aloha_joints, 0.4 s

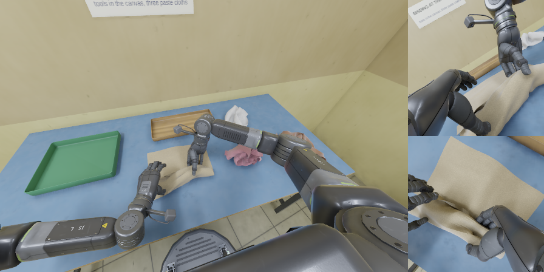R joints 57 30 -68 90 80 -86 58, 381 -58 41, -75 25 -61, 65 14 -74, 34, tips 15 20 125, 21 71 126, 4 68 126, -12 69 122, -29 68 110. L joints 56 43 -109 131 -31 -76 107, 376 64 58, 50 -26 -83, -83 14 -54, 86, tips 15 7 122, 21 -94 125, 4 -94 125, -13 -95 121, -28 -96 107. Torso joints 310. Base. Camera 83 -22 600, 64 -19 -74, -27 -96 1
[0.984, 0.758, -1.899, 2.279, -0.544, -1.327, 1.869, 0.89, 0.015, 0.007, 0.122, 0.021, -0.094, 0.125, 0.004, -0.094, 0.125, -0.013, -0.095, 0.121, -0.028, -0.096, 0.107, 0.994, 0.522, -1.186, 1.576, 1.397, -1.506, 1.009, 0.36, 0.015, 0.020, 0.125, 0.021, 0.071, 0.126, 0.004, 0.068, 0.126, -0.012, 0.069, 0.122, -0.029, 0.068, 0.110, 0.310, 0.000, 0.000, 0.000]

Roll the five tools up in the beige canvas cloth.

[1.055, 0.786, -1.872, 2.362, -0.388, -1.335, 1.828, 0.84, 0.015, 0.002, 0.124, 0.021, -0.095, 0.125, 0.004, -0.095, 0.125, -0.013, -0.095, 0.121, -0.027, -0.096, 0.107, 0.976, 0.573, -1.190, 1.709, 1.301, -1.446, 1.065, 0.54, 0.015, 0.014, 0.125, 0.021, 0.080, 0.125, 0.004, 0.081, 0.125, -0.012, 0.081, 0.122, -0.028, 0.082, 0.109, 0.310, 0.000, 0.000, 0.000]
